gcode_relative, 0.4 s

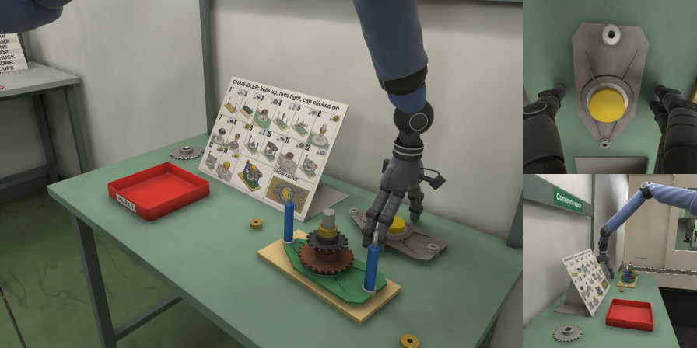R 371 -957 27, 0 1 -100, -73 68 1, 148, tips 0 -87 177, 15 84 178, -15 83 179. Base. Camera -477 -731 562, 90 8 -44, 9 -100 0

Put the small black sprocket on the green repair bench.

G91 G1 X-4.8 Y6.9 Z76.1 A0.0 B0.0 C0.0 S116.3
M100 (thumb) 0.0 7.4 0.2
M100 (index) 0.0 -13.1 0.3
M100 (middle) 0.0 -13.2 0.3
